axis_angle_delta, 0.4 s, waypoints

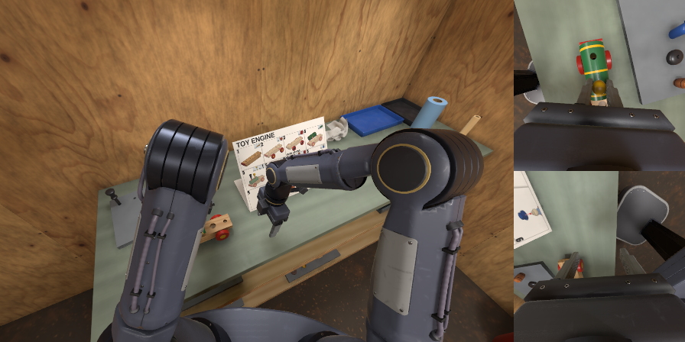R 416 7 150, -9 15 -98, -87 -50 0, 76. L 413 261 117, -9 34 -94, 97 25 0, 24. Base. Camera 53 7 770, 69 6 -72, 9 -100 0

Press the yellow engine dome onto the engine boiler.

right position: 0.0 0.1 0.0; rotation: -0.58 -0.81 0.03 0.5
left position: -0.1 0.0 -1.0; rotation: 0.17 -0.99 0.01 0.5; gripper: 0.0
base: 0.0 0.0 0.0
